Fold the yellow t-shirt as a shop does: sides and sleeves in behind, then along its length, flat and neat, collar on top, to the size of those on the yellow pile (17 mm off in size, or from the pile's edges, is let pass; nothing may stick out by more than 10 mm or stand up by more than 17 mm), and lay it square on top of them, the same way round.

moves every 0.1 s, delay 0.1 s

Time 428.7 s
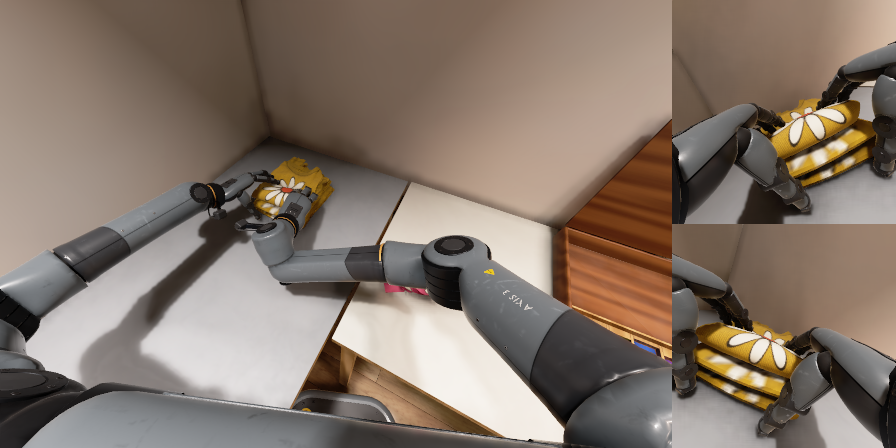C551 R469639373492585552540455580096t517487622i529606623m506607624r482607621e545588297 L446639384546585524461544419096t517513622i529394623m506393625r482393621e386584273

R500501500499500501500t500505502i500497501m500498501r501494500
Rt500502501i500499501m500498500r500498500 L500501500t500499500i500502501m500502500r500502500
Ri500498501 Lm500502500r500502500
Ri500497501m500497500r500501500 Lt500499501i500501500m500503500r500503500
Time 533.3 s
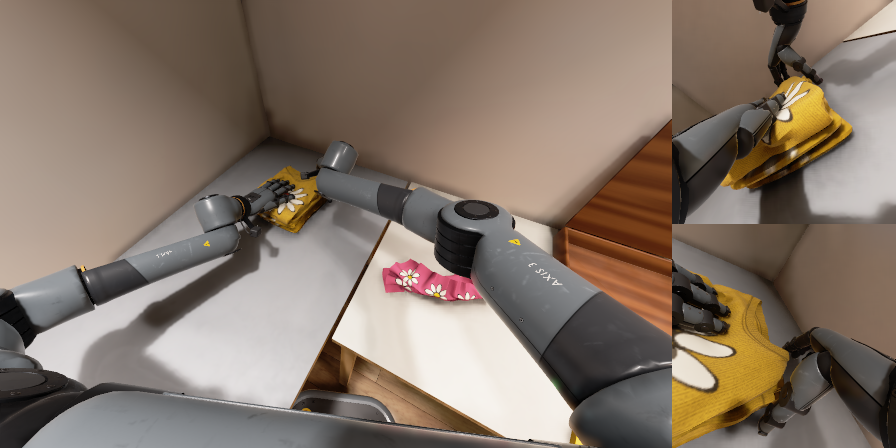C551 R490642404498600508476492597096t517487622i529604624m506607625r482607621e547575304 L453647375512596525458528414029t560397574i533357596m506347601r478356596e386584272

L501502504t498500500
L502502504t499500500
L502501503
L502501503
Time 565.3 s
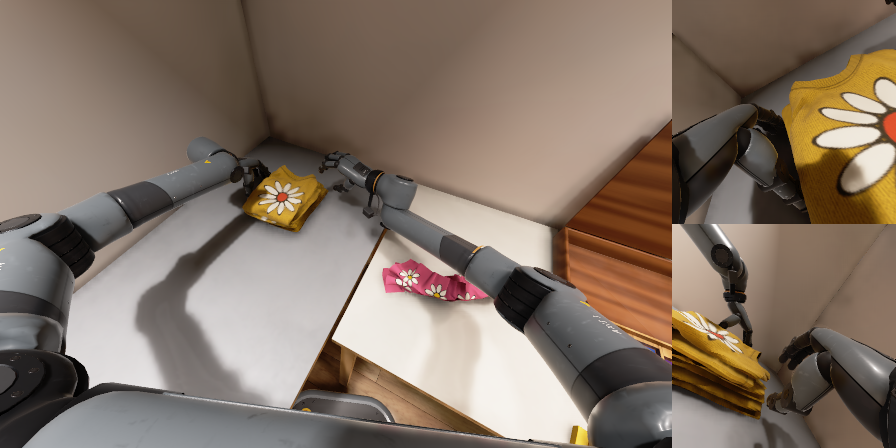C551 R494627394444570544445428543050t517514624i527580625m506580625r484580621e576596289 L436644401508600498476500403096t517513622i529394623m506393625r482393621e398575296

L504500501500503500500i499506502
L504500501500503500500i499508503
L504500500500503500500i499508503
L503500500i500505501
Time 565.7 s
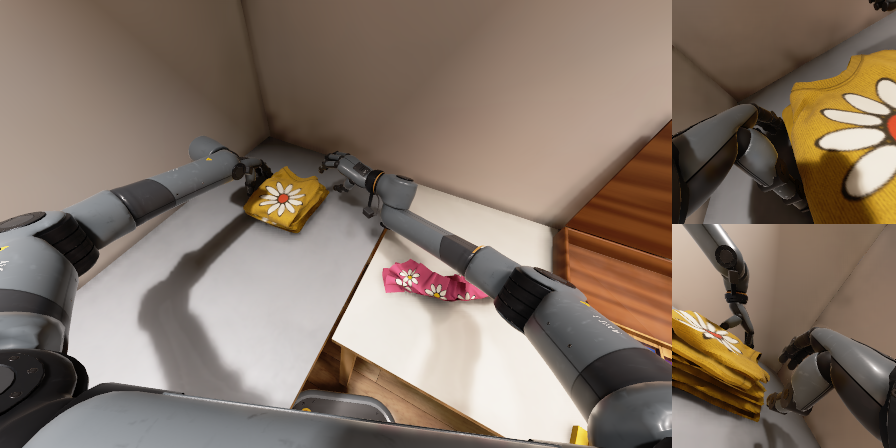C551 R494627394444570544445428543050t517514624i527580625m506580625r484580621e576596289 L437644402508600498472500404096t517513622i528400625m506393625r482393621e399575297

L502500500500501500500i500502500
Li500499499
Li500499500
Li500498500
R499501500 Li500497499
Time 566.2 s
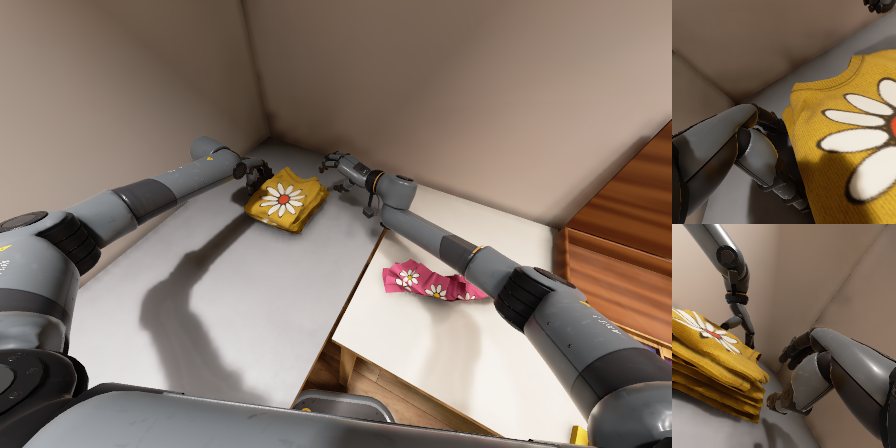C551 R494627394444570544445428543050t517514624i527580625m506580625r484580621e576596289 L438644402508600497470500404096t517513622i528403626m506393625r482393621e400575297

R495502501
R491503503 Li500497499
R490504503 Li501494499
R490504503 Li501494499
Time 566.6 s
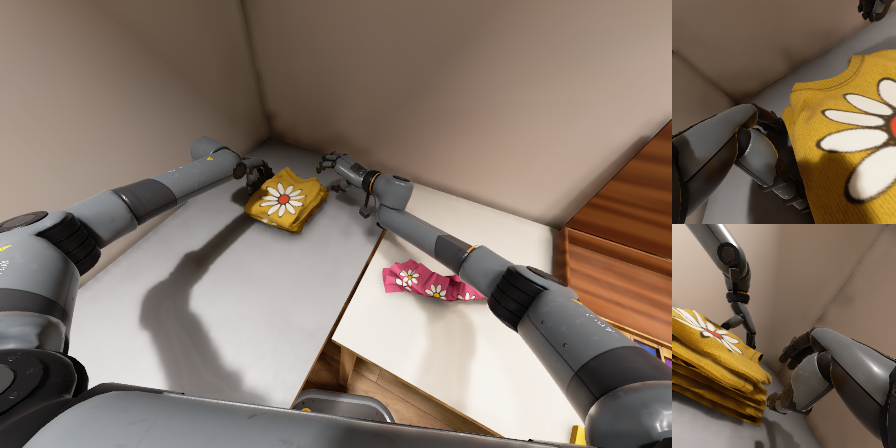C551 R492628395444570544445428543050t517514624i527580625m506580625r484580621e574596289 L438644402508600498470500404096t517513622i528400625m506393625r482393621e400575297

R491502503 Li500496499
R492501503
R492501503
R492501503
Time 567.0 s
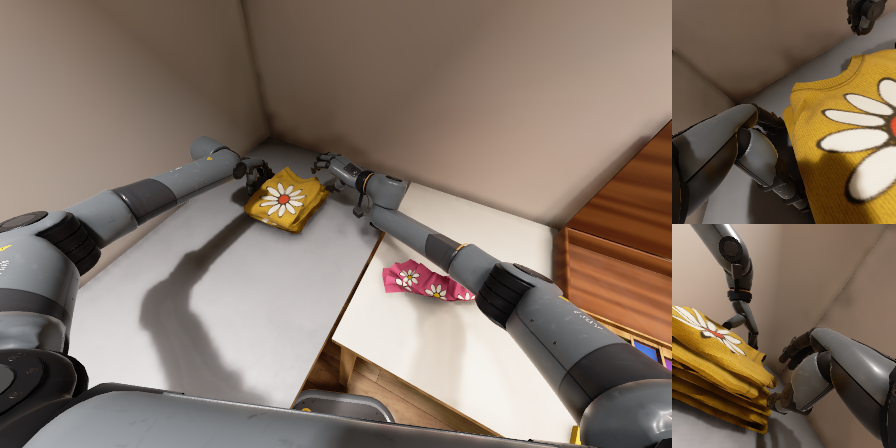C551 R488629397444570544445428543050t517514624i527580625m506580625r484580621e570596290 L438644402508600498470500404096t517513622i529395624m506393625r482393621e400575297

R493501503
R494500503
R494499503
R495499503
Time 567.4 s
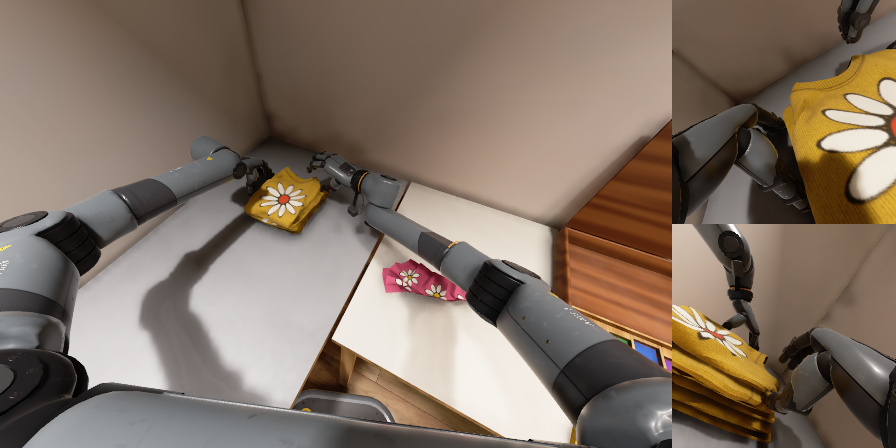C551 R485629398444570544445428543050t517514624i527580625m506580625r484580621e566596292 L438644402508600498470500404096t517513622i529395624m506393625r482393621e400575297

R494500502
R495500502
R495499503
R496498503
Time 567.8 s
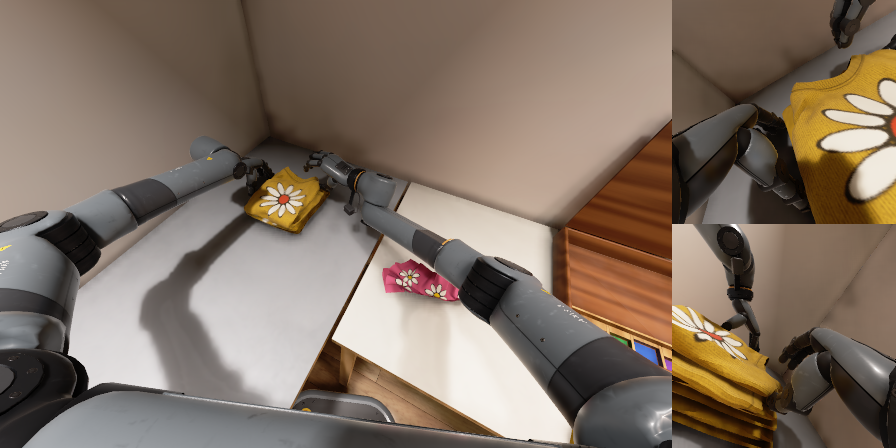C551 R483629399444570544445428543050t517514624i527580625m506580625r484580621e563595293 L438644402508600498470500404096t517513622i529395624m506393625r482393621e400575297

R495498502
R496498502
R496497502
R497497502
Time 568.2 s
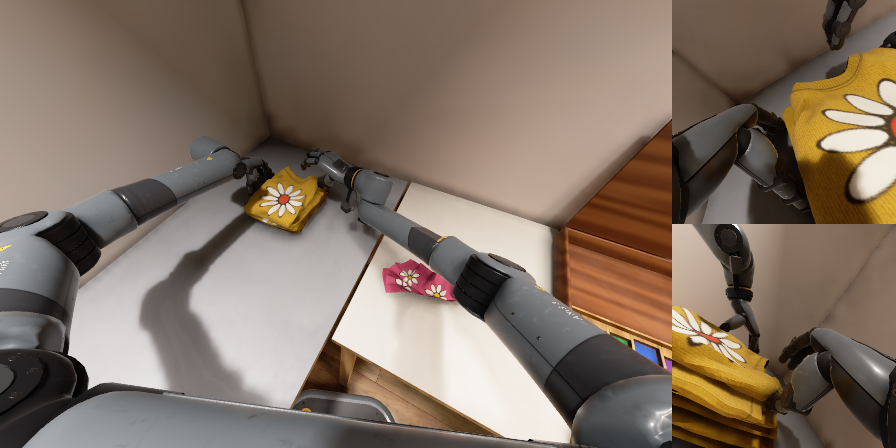C551 R481629400444570544445428543050t517514624i527580625m506580625r484580621e560594294 L438644402508600498470500404096t517513622i529395624m506393625r482393621e400575297

R498498501
hold
hold
R500500499t500501500i500499500r500497500 L497497501
R500501499t500505500i500497500m500498500r501494500 L495494503
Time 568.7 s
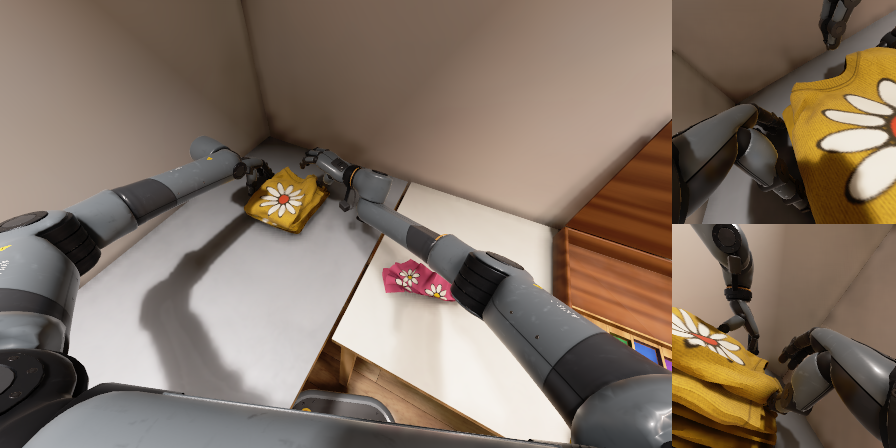C551 R480628401444570544445428543050t517514624i527580625m506580625r484580621e559594294 L438644402508600498470500404096t517513622i529395624m506393625r482393621e400575297

Rt500502500i500498500r500498500 L494492503
R500501500t500503500i500498500r500496500 L495492502
R500502500t500507499i500496500m500497500r500496500 L497491502
Rt500504500i500495500m500495500r500497500 L498491501
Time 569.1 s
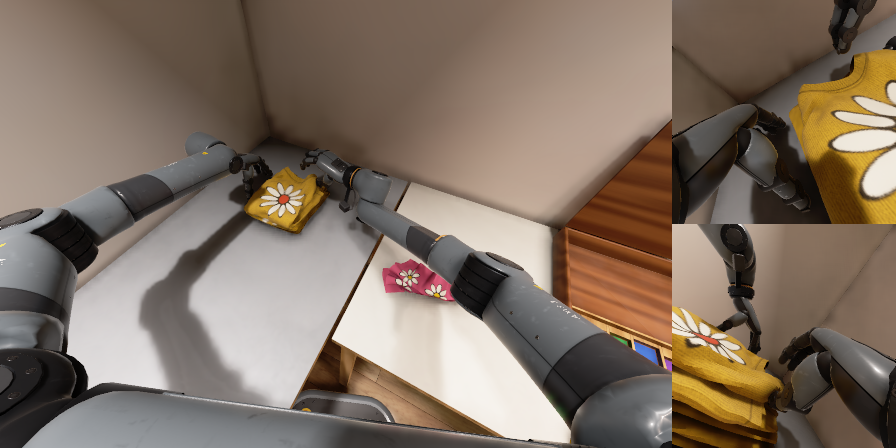C551 R480628400444570544445428543045t517517624i526578625m506578625r485576621e559594294 L436642403508600497470500404096t517513622i529395624m506393625r482393621e399573297

R500502499t500501500i500499500m500499500r500497500 L499489500
R501502499t500504499i500497499m500498499r500496500 L500488500500500501500t500499500r500501500
R501502499t500503500i500496500m500495500r500497500 L501485501500501501500
R501502499i500498500m500498500r500497500 L502484502501502501500i500501500r500502500
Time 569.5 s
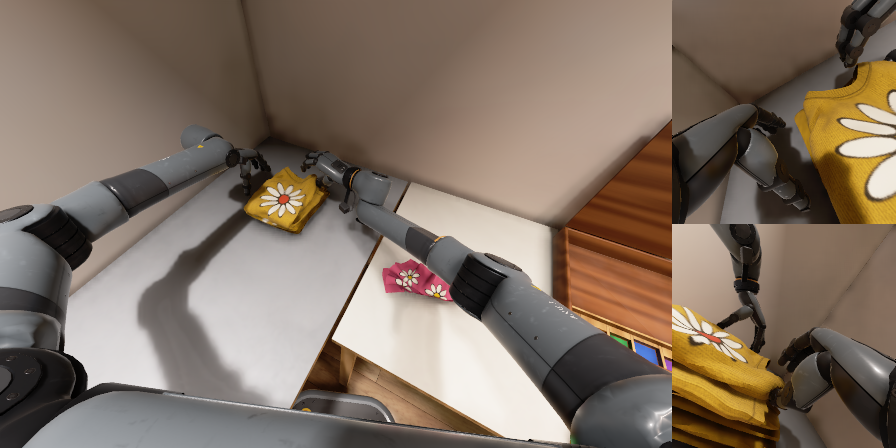C551 R480629400444570544445428543037t517521624i526574625m506575625r485571621e559594294 L435637403508600498470500404096t517513622i529395624m506393625r482393621e399571297

R501502499t500500501r500497500 L503483502m500501500r500501500
R501502498t500504500i500495500m500495500r500495500 L503484502500501501500t500499501m500502500r500502500
R502502498t500505500i500495500m500495500 L502484502500502502500r500501500
R502502499t500505500m500495500r500495500 L503486503500502502500t500497501i500498499m500503500r500502500
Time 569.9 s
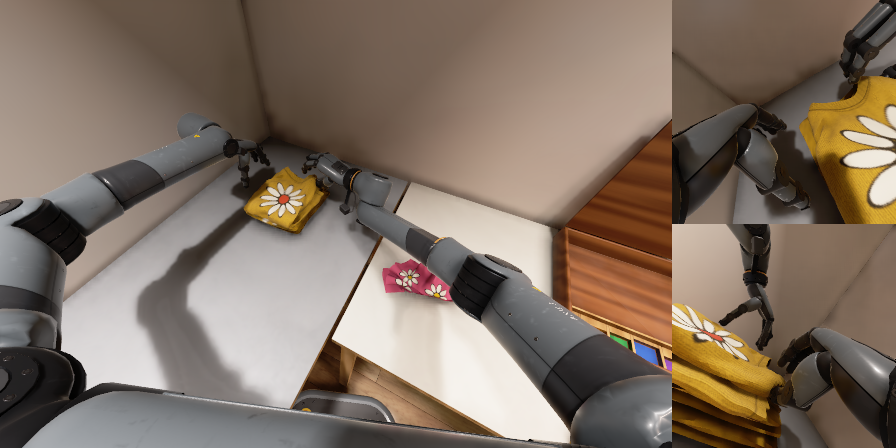C551 R480630400444570544445428543031t517524624i526571625m506572625r486567621e559595293 L436630404506600498468500405096t517512622i528400625m506394625r482395621e398569298

R501502499t500504500i500495500m500495500 L504488503501502502500t500498501
R501502499t500504500i500495500m500495500r500495500 L504492503t500497501i500499499m500503500r500502500
R501502499t500505500i500495500m500495500 L505494503500502502500i501495498r500502500
R501501499t500505500i500495500m500495500r500496500 L508495504499502502500t500496501i500498499m500503500r500502500
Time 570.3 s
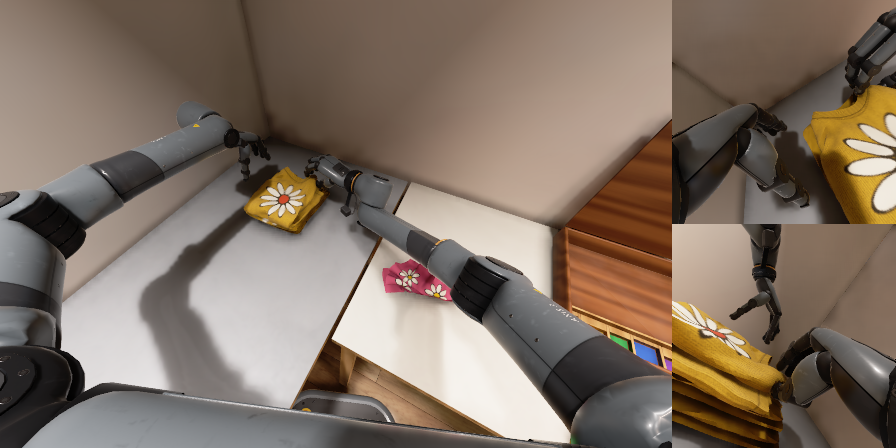C551 R481631399444570544445428543019t517529624i525564625m506564625r486562621e559595293 L437625406503600499466500406093t517509623i528402626m506397624r482397621e399567299

R501502499t500505500i500495500m500495500 L510497505499502502500t500496501i500496499m500501500r500503500
R502502499t500504498i500497499m500498499r500496500 L513498505498502503500t500493502i500499500m500501501r500505500
Rt501510497i500495498m500497499r500495500 L515497505497502503500t499496500i500499499m500505500
R501500499t501513496i499493498m500496499 L517497505497503503500i500504499m500505500r500505500
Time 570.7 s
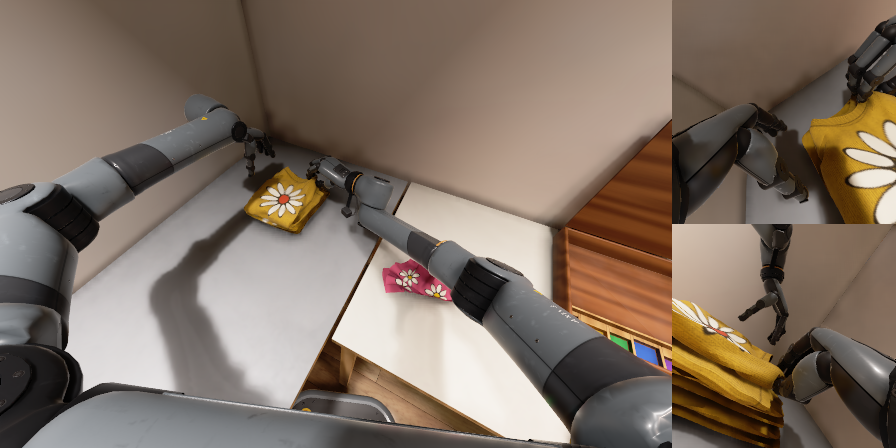C551 R481632399444570544445428543007t517535624i525559625m506559625r486558621e560596293 L441624408500600497463497407088t517504624i528401626m506399625r483401621e403566302

R501500498 L518497506497503504500t500499499r500504500
R501501499m500497499 L518498506497502504500t500495499i500503499m500505500r500505500
R501501499t501509497r500499500 L517499505496502504500i500503500m500505500r500504500e520493512
Ri500494498m500496499 L515499504496502504500t500495499i500504500m500505500r500505500
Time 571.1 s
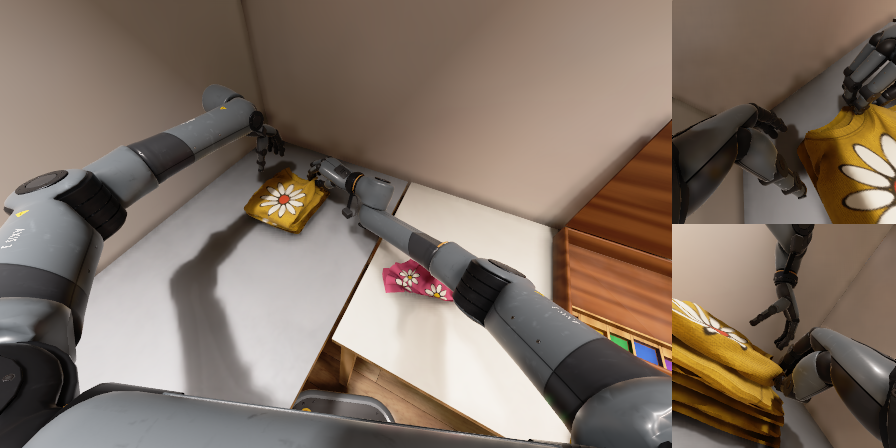C551 R482632399444570544445428543001t517539622i524557624m506558624r487554621e560596292 L449623410494600492460490409078t517500625i528406625m506405625r483407621e411566308

R501500499 L514498504497502503500t500498500i500505500m500505500
R502500499 L512500502497502503500t500496500m500505500r500504500
Rt501510497r500499500 L509501501498501503500t500500499i500499500m500500499
R502500500 L508503501498501503500t500496500i500501500m500501500r500503500
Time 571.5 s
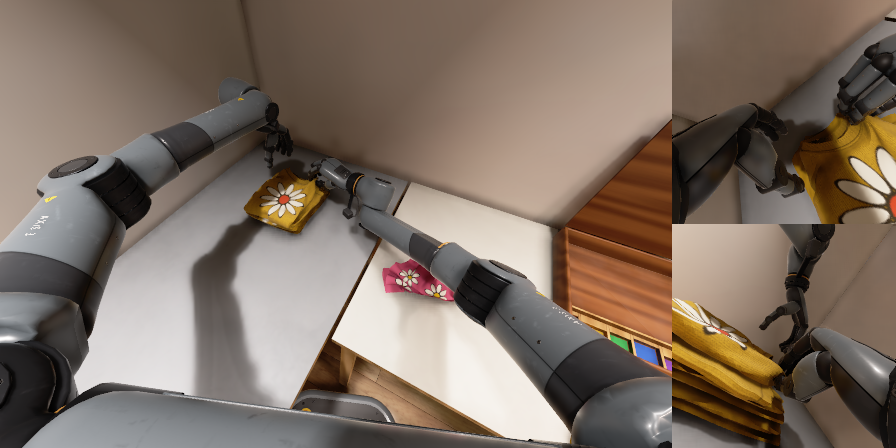C551 R482632398444570544445428543001t517539622i524556624m506557625r487553621e561596292 L454622412489599487458483411068t517496624i527411625m506411625r484412621e419563312

L507505501498501503500t500499500i500502500m500502500
R502500499i499493498m500496498 L507508501498501503500t500496500i500504500m500504500r500502500
L506510501498501502500i500505500
R502500499t501510496r500499500 L506510500498501502500t500496500i500502500m500501500r500502500
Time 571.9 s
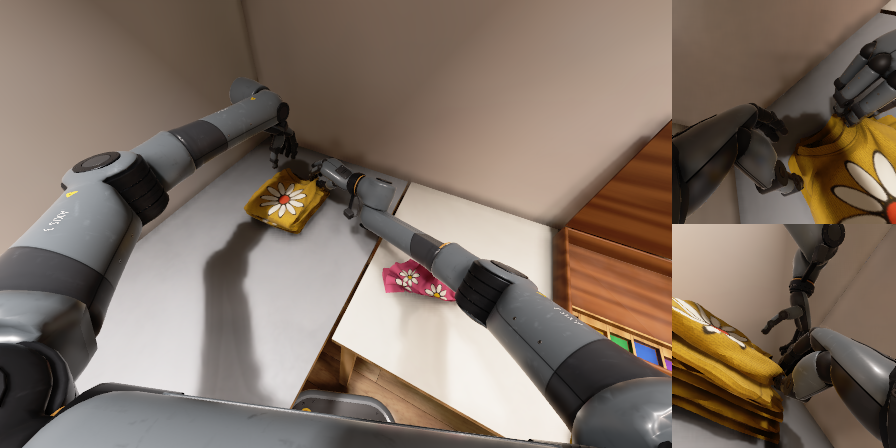C551 R483632398444570544445428543001t517540623i524557624m506557625r487552621e562596292 L457625412485597484457479412063t517493624i527412625m506414624r484414621e425564315

R501499499t501511496 L504509500498500502500t500499500i500501500m500502500
R501499499 L502508501498500502500t500498500i500501500m500501500
R501499499 L502507501498500501500t500494500i500504500m500502500
R502500499 L501506500498500501500t500499500i500501500m500500501r500501500
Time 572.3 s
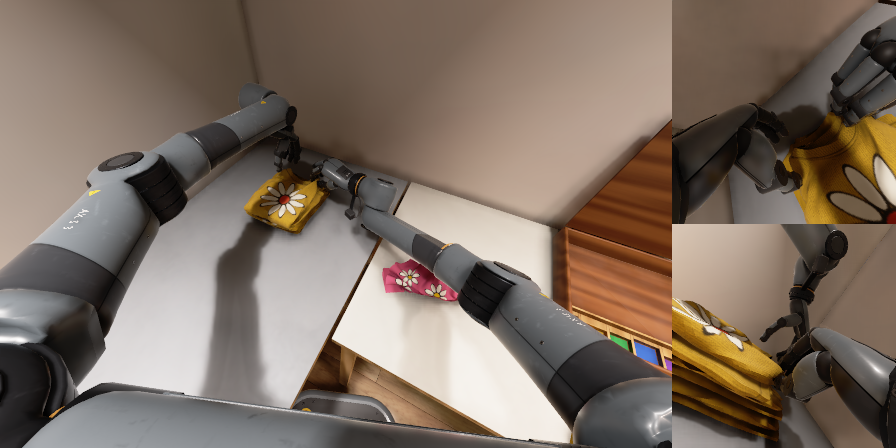C551 R483632398444570544445428543001t517539623i524556624m506557625r487551621e563597292 L459629412482596480457474413058t517490623i527415625m506416624r484416621e431565316

R502500499 L500505500498500501500t500495500i500503500m500502500
R502499499 L500504499498500501500t500503500i500501500m500501500
R502499499 L499504499i500501500
R502500498 L499503499499500501500i500499500
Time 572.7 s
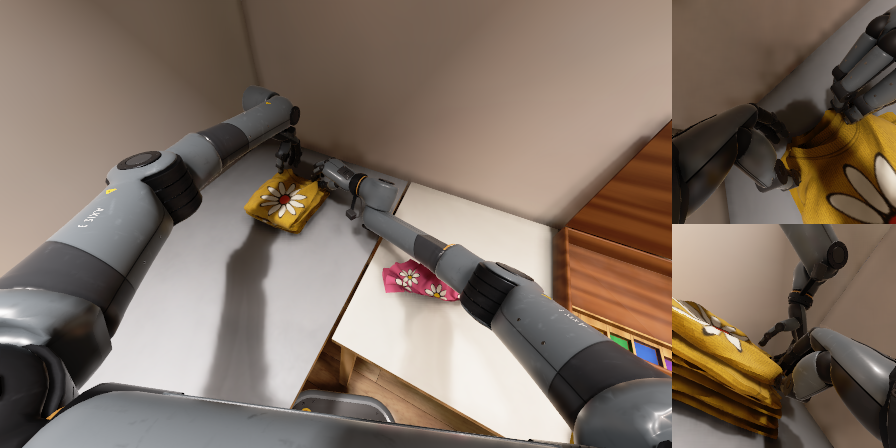C551 R484632397444570544445428543001t517539623i524556624m506557625r487551621e564597291 L459631412481595477458471414052t517486624i527418625m506417625r484417621e436565317

L499502499t500501500
hold
hold
hold
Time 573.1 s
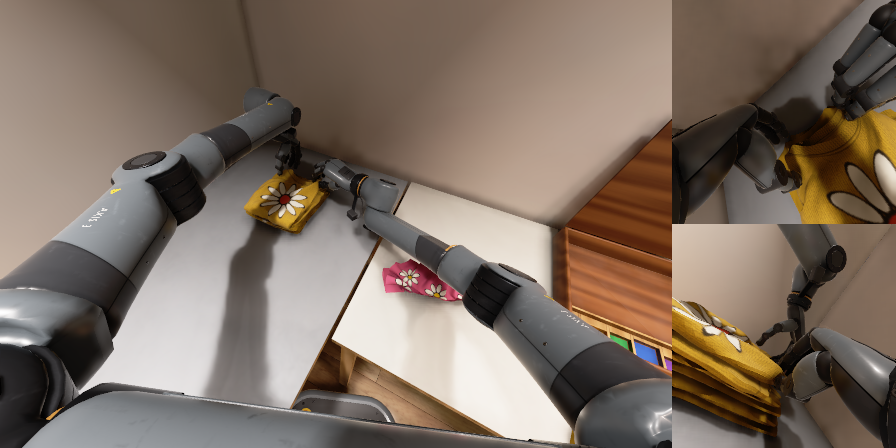C551 R485632397444570544445428543001t517539623i524556625m506557625r487551621e564597291 L459632412480595476458470414055t517489624i527417625m506417624r484417621e437565317

L500500498t500499500r500503500
L501500495t500494500i500503500m500501500r501506500
L501501495t500498500i500502500m500502500r500502500
R500499500 L500501495t500495500i500505500m500505500r500505500
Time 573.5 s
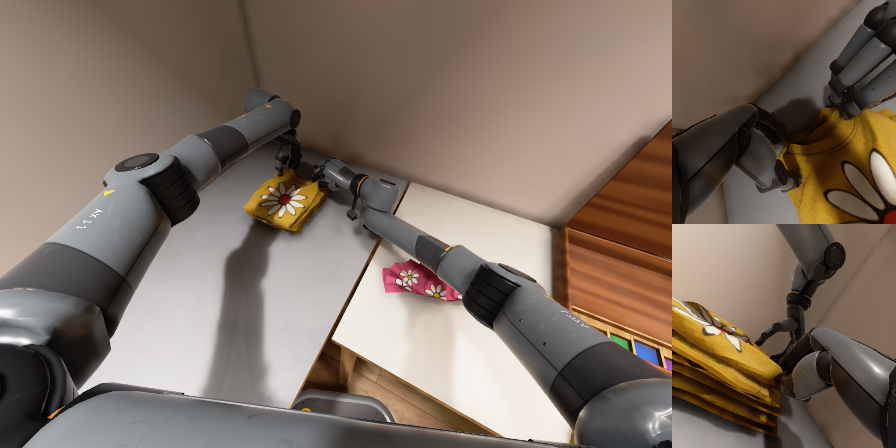C551 R485632397444570544445428543001t517539623i524556625m506557625r487551621e564597291 L459632410480595476458470414052t517487624i527418625m506418625r485421621e434565317

L500501496t500496500i500505500m500505500r500505500
L500501497i500505500m500505500
L500500497t500496500i500505500m500505500r500505500
L499500497t500496500i499505500m500505500r500505500
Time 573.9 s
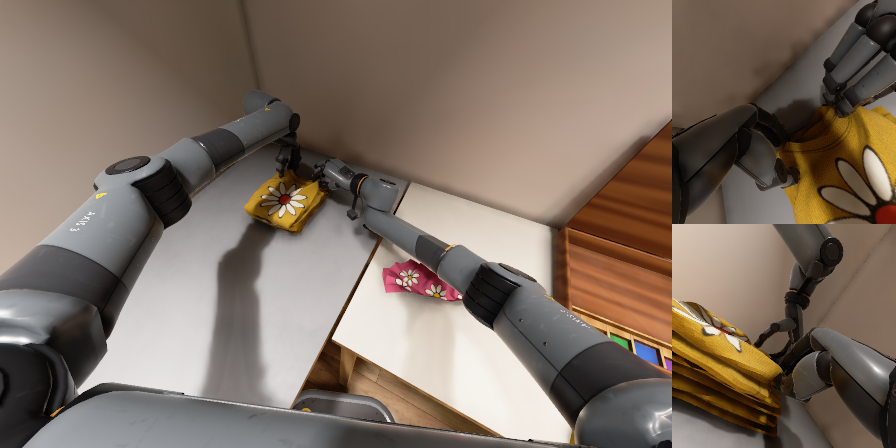C551 R485632397444570544445428543001t517539623i524556625m506557625r487551621e564597291 L459633409480595477458470414042t517483624i526424625m506423625r485426621e431566316

L499501498i499505500m500505500r500505500
L499501498t500494500i499505500m500505500r500505500
L499501498t500496500i499506500m500505500r500505500
Lt500496500i499505500m500505500
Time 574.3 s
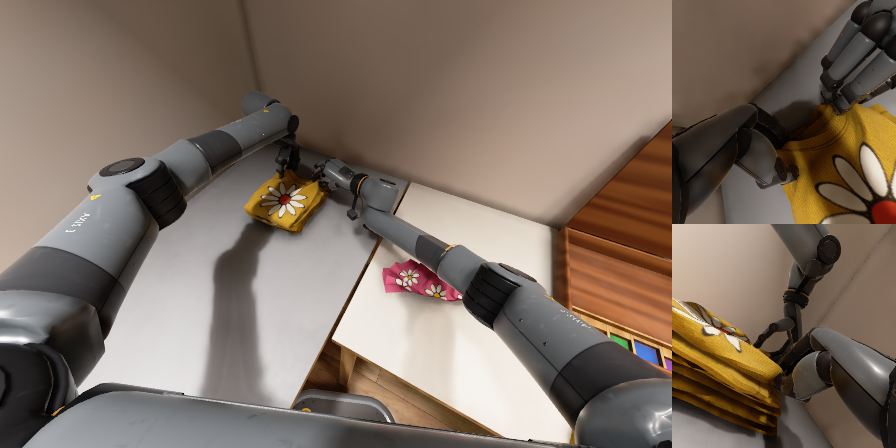C551 R485632397444570544445428543001t517539623i524556625m506557625r487551621e564597291 L459633408480595477458470414031t517478624i526430625m506430625r486432621e429566315

L500500499t500496500m500504500
Lt500499500m500501500r500503500
Lt500493499i500505499m500502500r500505500
Lt501489497i499508498m500503499r500505500
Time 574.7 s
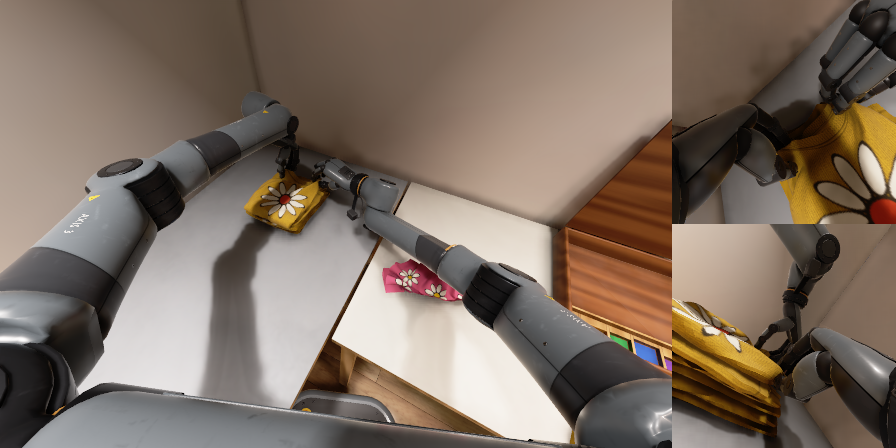C551 R485632397444570544445428543001t517539623i524556625m506557625r487551621e564597291 L459633408480595476458470414024t517474624i525434625m506433625r486436621e428567315

Lt501487497i499508498m500504499r500504500
Lt500492498r500503500
Lt500499500i500501500
Lt499502501r500502500
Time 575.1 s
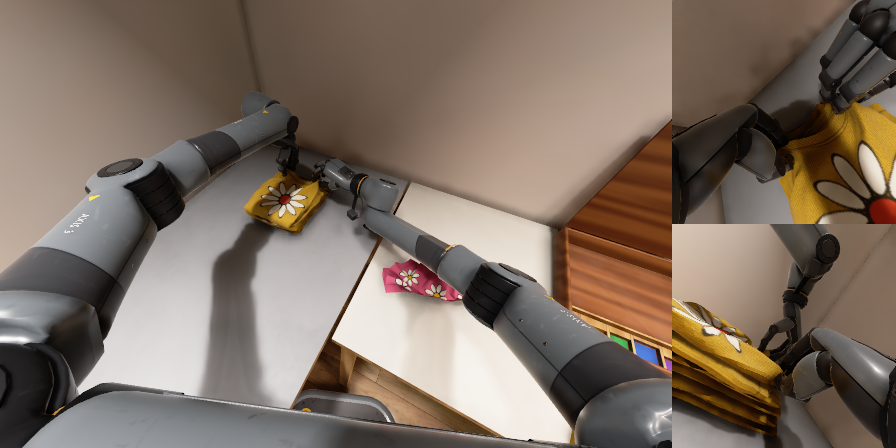C551 R485632397444570544445428543001t517539623i524556625m506557625r487551621e564597291 L459633408480595476458470414008t518464621i525442623m506437624r486441621e428567315

Lt500503501i500499501r500502500
Lt500503501
Lm500501501r500502500
Lt500502501
hold
L500500500
Lt499501500i500498500r500497500
L500500501t499499500m500501500r500495500
L501501501
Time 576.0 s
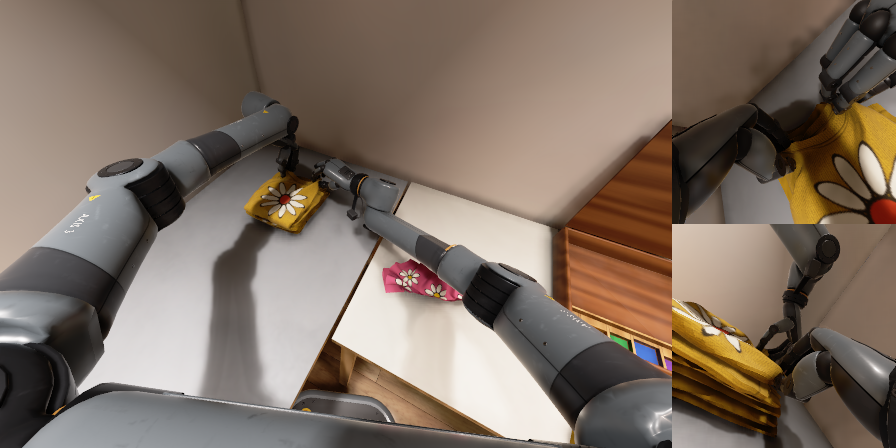C551 R485632397444570544445428543001t517539623i524556625m506557625r487551621e564597291 L459633408480595476458470414013t517468623i525440624m506438625r487443621e429567315

Lt500499500r500501500
L501501501t501495499i500503500m500502499r500504500
Lt501490498i500506499m500503499
L501500501t501488496i499507498m500504498
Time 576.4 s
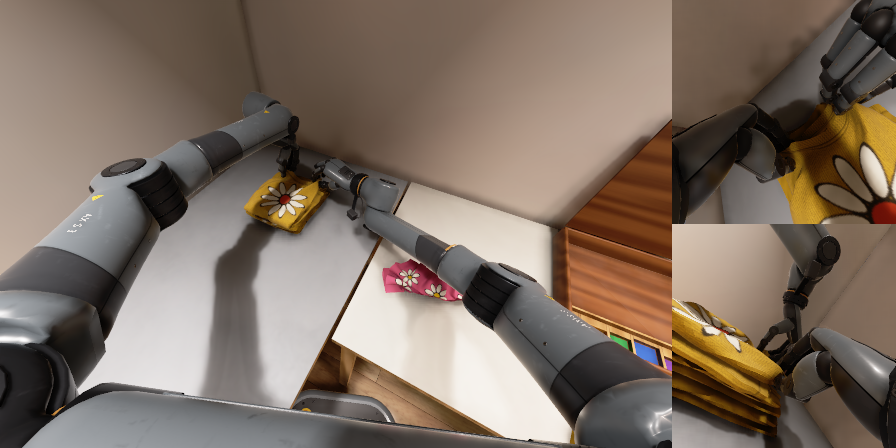C551 R485632397444570544445428543001t517539623i524556625m506557625r487551621e564597291 L459634408480595476458470414012t517467623i525439624m506439625r486442621e430567315

L501500501t501489497m500504499r500502500
L501501502i500504498r500502500
Li500504499
Lm500503499
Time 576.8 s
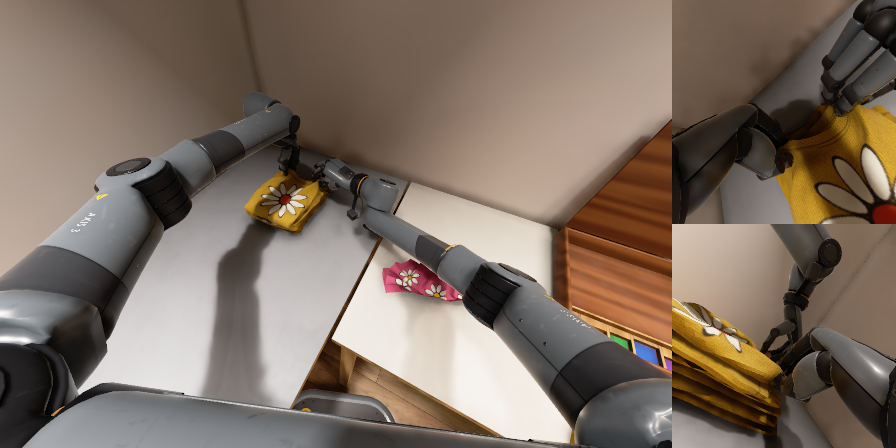C551 R485632397444570544445428543001t517539623i524556625m506557625r487551621e564597291 L459634409480595476458470414001t517460622i524443623m506442624r487445621e431567316

Li500505499r500501500
Lt501493497
Li500506498r500501500
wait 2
R500500501 L500500501t501492498
R501500503 L500499503501500500500
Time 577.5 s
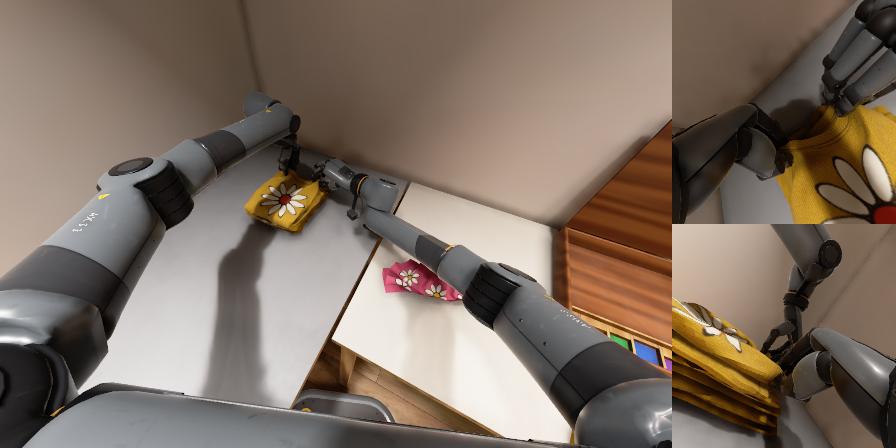C551 R485632397444570544445428543001t517539623i524556625m506557625r487551621e564597291 L459634409480595476458470414001t517461622i524443624m506443624r487446621e432567316

R501500503 L500499504502500499500
R501500503 L500499504502500499500m500503499
R501500503 L499500504502500499500r500501500
R501499504 L500499504502500499500
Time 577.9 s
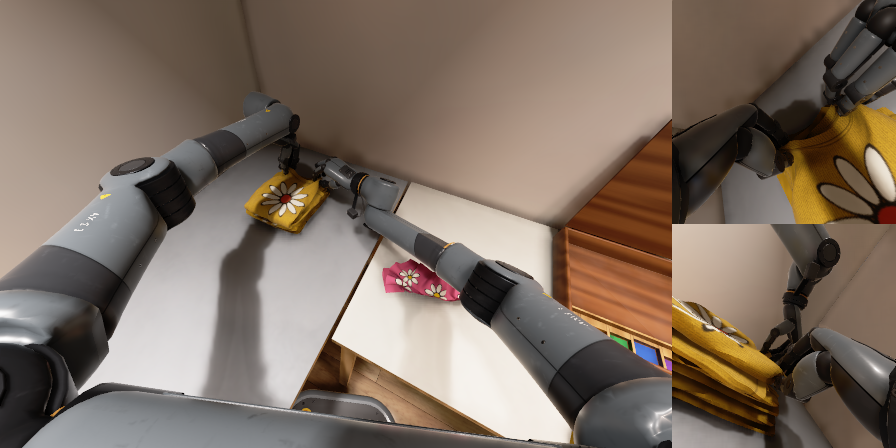C551 R485632398444570544445428543001t517539623i524556625m506557625r487551621e563596292 L459634411481596479458472414001t518460622i524443624m506443624r487446621e432567316

R501499504 L500499503502500499500
R501500503 L500499503502500499500
R501500503 L499500504502500499500
R501500503 L500500504502500499500
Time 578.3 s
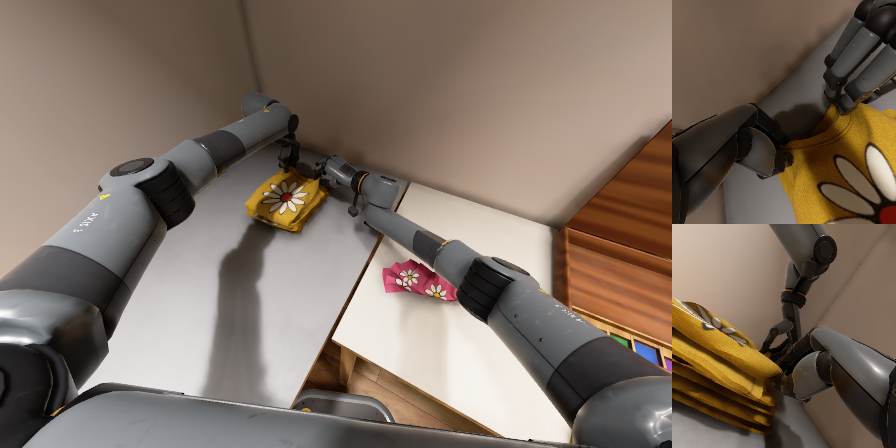C551 R485632400444570544445428543001t517539623i524556625m506557625r487551621e562595293 L459633412482597481458475413001t518460622i524443624m506443624r487447621e432567316

R501500503 L500499504
R501500503 L499499503502500499500
L500499502
hold
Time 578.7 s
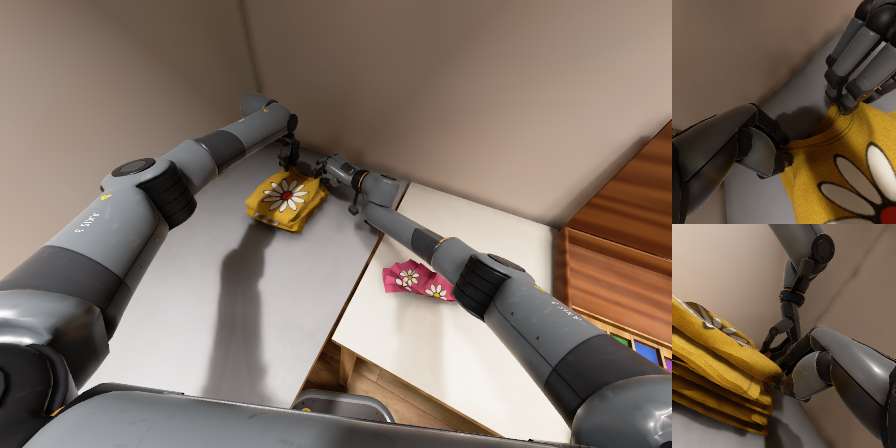C551 R486632401444570544445428543001t517539623i524556625m506557625r487551621e560594294 L459633414484597484457478412001t518460622i524443624m506443624r487447621e432567316

R500499500
hold
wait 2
R502500500 L500500501
R503500501 L501500502
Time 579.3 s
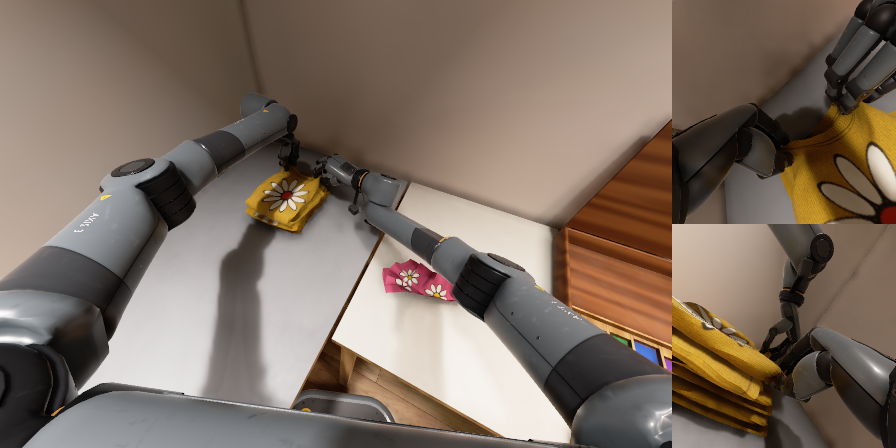C551 R486632401444570544445428543001t517539623i524556625m506557625r487551621e560594294 L459633414484597484457478412001t518460622i524443624m506443624r487447621e432567316

R503501501 L502500503501500500500
R503500501 L501500503
R503500501 L500500503501500499500
R503500501 L501499503501500499500
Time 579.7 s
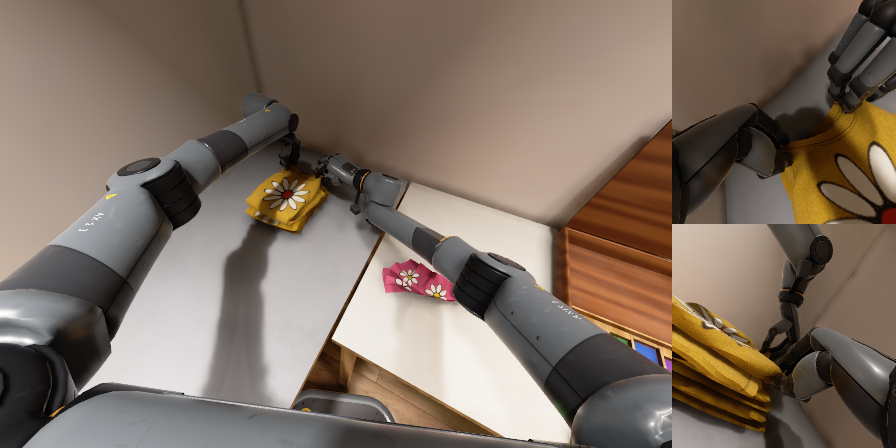C551 R487632402444570544445428543001t517539623i524557625m506557624r487551621e560594294 L459634415484598485457479412001t518460622i524443624m506443624r487447621e434567316

R503500501 L502499502
R503500502 L501500502501500500500
R503500502 L501500503502500500500
R502500501 L501500503
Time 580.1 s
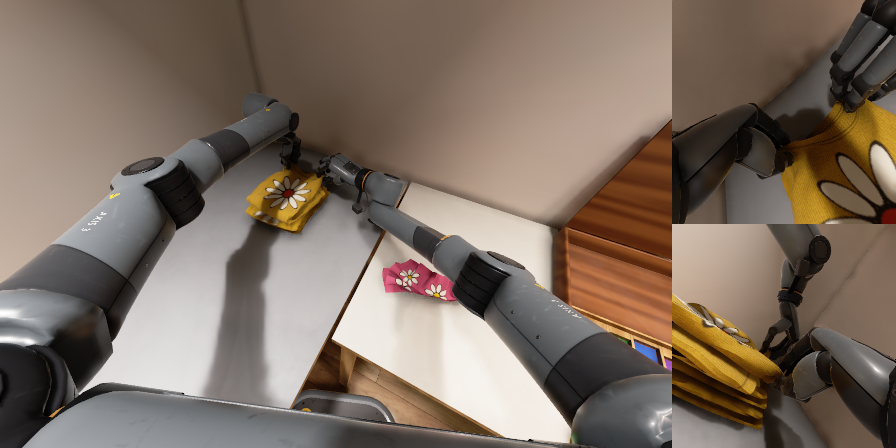C551 R488632403444570544445428543001t517539623i524557625m506557624r487551621e560593294 L460633416485598486457481412001t518460622i524443624m506443624r487447621e435567316

hold
hold
hold
L499500500500500499500t500493498
Lt500494498i500505499m500502500
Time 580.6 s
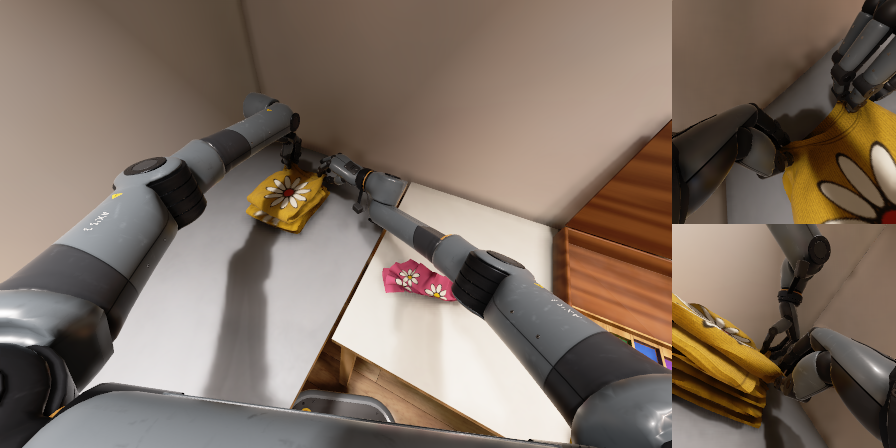C551 R489632403444570544445428543001t517539623i524557625m506557624r487551621e560593294 L461633417485598487457482412001t518460622i524443624m506443624r487447621e436567317

L499500500501500500500t500497499i500503499m500501500r500498500
L500500500502500500500t499503500i500499500m500498500r499494500
Lt499509501i501494500m500494500r499492500
L500499500501500499500t499507501i500496500m500496500
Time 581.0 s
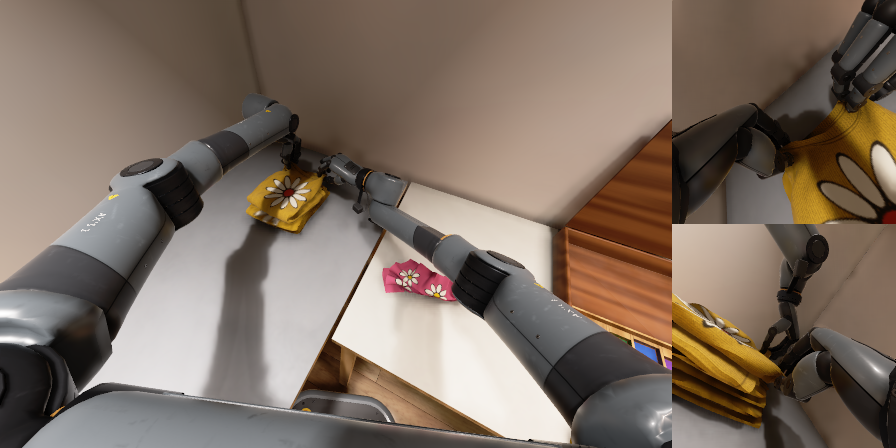C551 R489632403444570544445428543001t517539623i524557625m506557624r487551621e560593294 L460633417485598488457483411002t518461622i524443624m506442624r487445621e434567316

L500499500502500499500t499510501i501492500m500494500r499492500
L500500500502500499500i500497501m500497501r500495500
L500500500502500499500t500506500i500495500m500495500r499494500
L501498500502500498500t500502500i500498500m500497500r500497500
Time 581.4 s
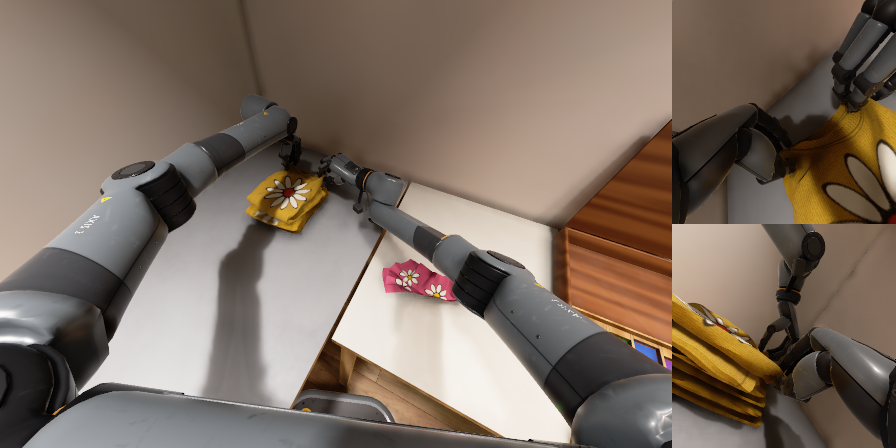C551 R489632403444570544445428543001t517539623i524557625m506557624r487551621e560593294 L460633417486599491457486411019t517471623i525435624m506436624r486436621e432568315

L501497501503500498500t500503500i500496500m500496500r500496500
L500497501504500498500
L500497501504500498500t500503500i500496500m500496500r500496500
L500496501504500498500i500498500m500498500r500498500
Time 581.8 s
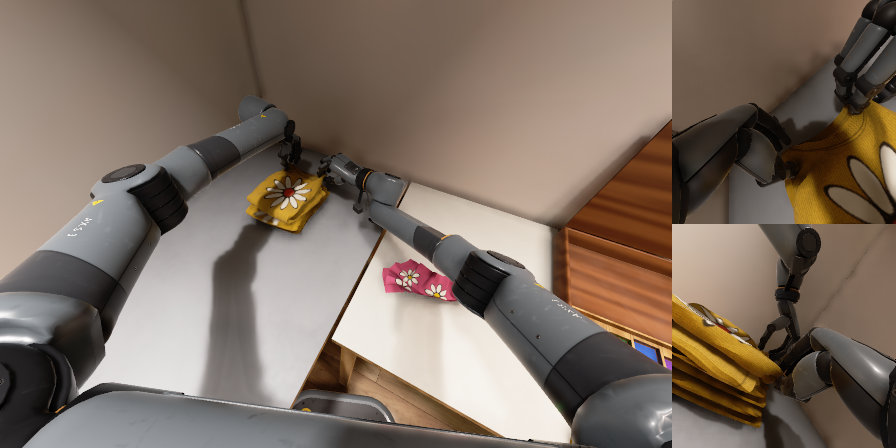C551 R489632403444570544445428543001t517539623i524556625m506557624r487551621e560593294 L461632418489599495456491411026t517475623i525432625m506432625r486432621e428569314

L500494500504500498500t500503500i500497500m500497500r500497500e487499496
L500494498504500498500e485498496
L499492497504500497500t500503500i500498500m500497500r500497500
L499491496504500497500t500503500i500498500
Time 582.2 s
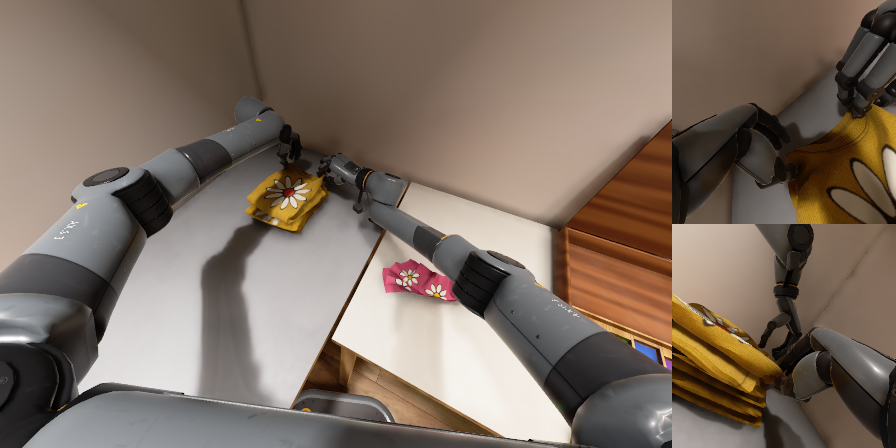C551 R489632403444570544445428543001t517539623i524556625m506557624r487551621e560593294 L461630418492600501456498410032t517477623i526428625m506429625r485428621e423569313

L499488495504500497500i500498500m500498500r500498500
L499488494504500496500t500502500i500498500m500498500r500498500
L498486493504500496500t500502500i500498500
L497485492504500496500t500502500i500498500m500498500r500498500
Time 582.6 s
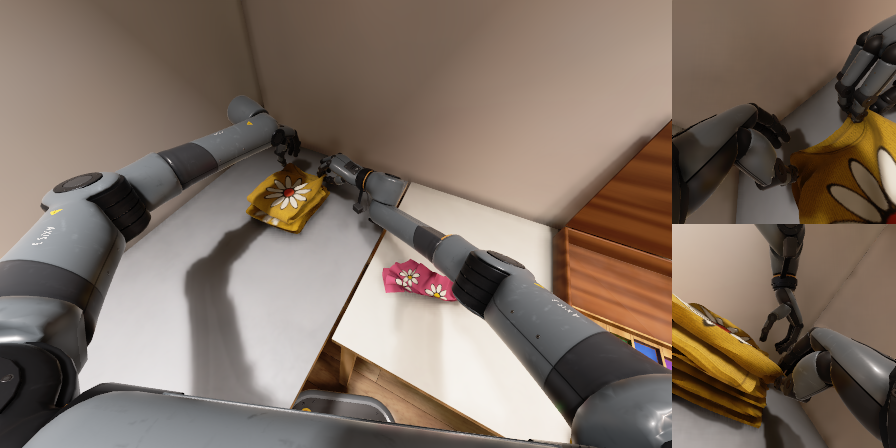C551 R489632403444570544445428543001t517539623i524556625m506557624r487551621e560593294 L461625416497600508456506410037t516480623i526426625m506426625r485426621e415569309

L498483492505501496500
L498484492504501496500
L499490494502500498500
hold
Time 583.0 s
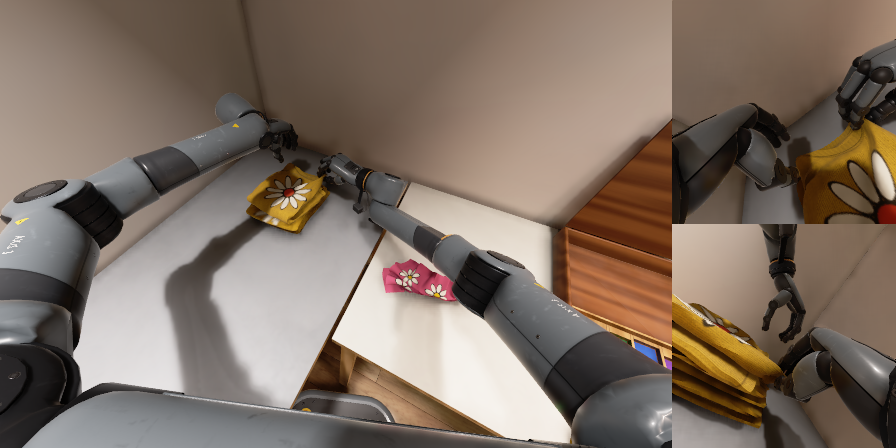C551 R489632403444570544445428543001t517539623i524556625m506557624r487551621e560593294 L460619413503599514456514411041t516482623i526424625m506424625r485424621e407568305

R501500500
hold
L499500499501500499500
L494498492503500497500
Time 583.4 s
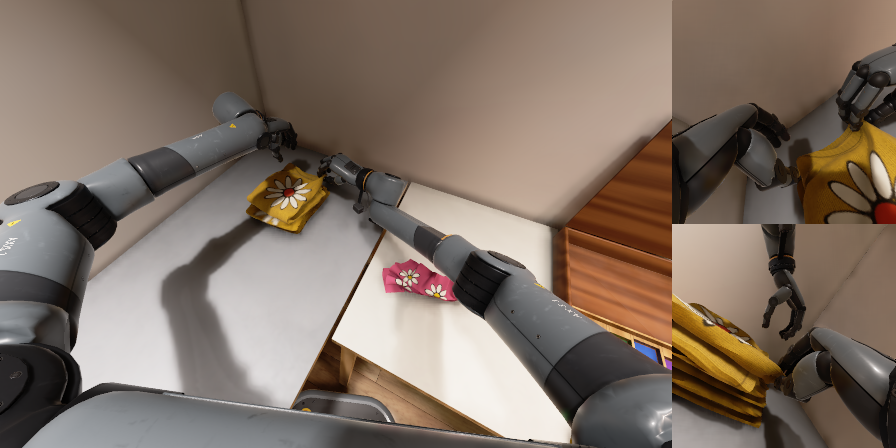C551 R489632403444570544445428543001t517539623i524556625m506557624r487551621e560593294 L460618412503599515456515411041t516482623i526424625m506424625r485424621e406568304

L489497484506500496500
L486497479507500495500
L487497478507500495500
L488498479508501495500
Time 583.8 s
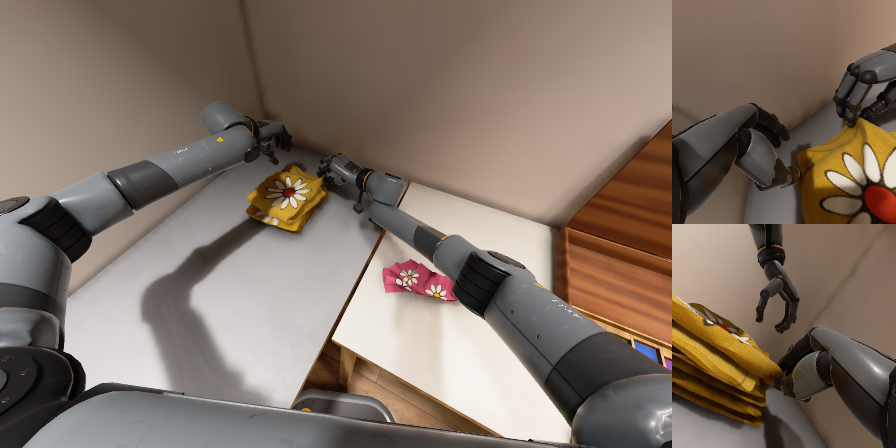C551 R489632403444570544445428543001t517539623i524556625m506557624r487551621e560593294 L456617407508597522457524413041t516482623i526424625m506424625r485424621e398569297

L488500479508501495500
L487501478507500495500
L487501478508500495500
L487501478508501495500
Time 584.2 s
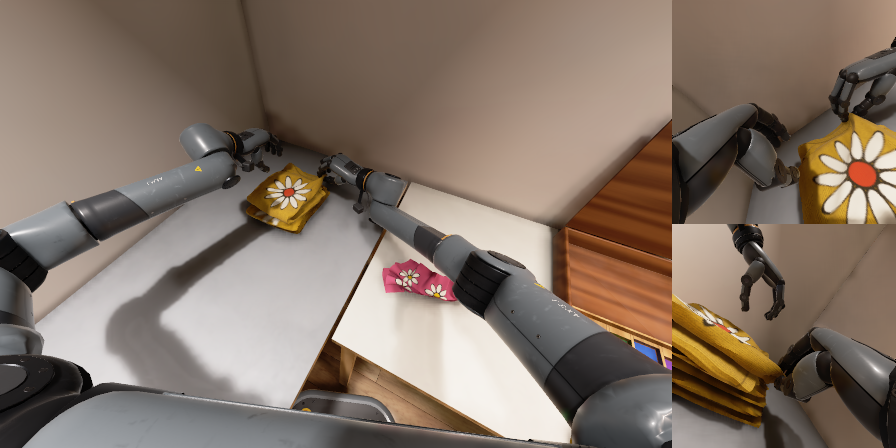C551 R489632403444570544445428543001t517539623i524556625m506557624r487551621e560593294 L451616398515593533459537416041t516482623i526424625m506424625r485424621e388572285

L488502478508501495500
L487503477509500495500
L486505475510500495500
L485506474510500494500
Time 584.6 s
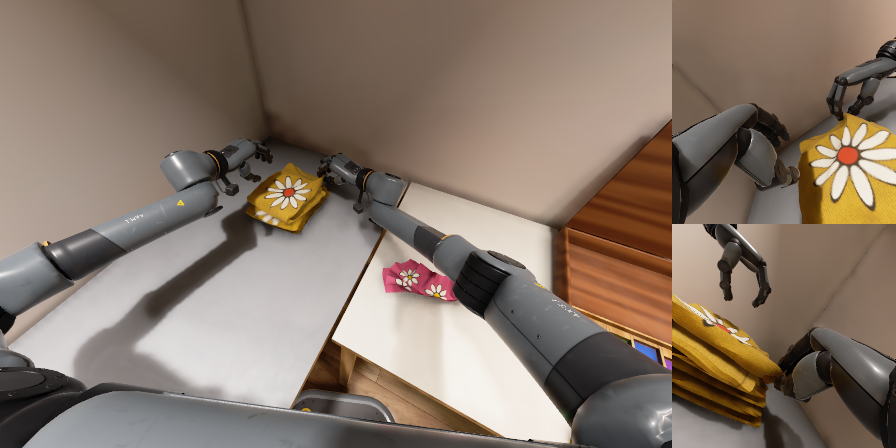C551 R489632403444570544445428543001t517539623i524556625m506557624r487551621e560593294 L446616388522587545462550422041t516482623i526424625m506424625r485424621e383579271

L485508473510500494500
L485511474510500495500
L486511476510500496500
L488512481508499496500
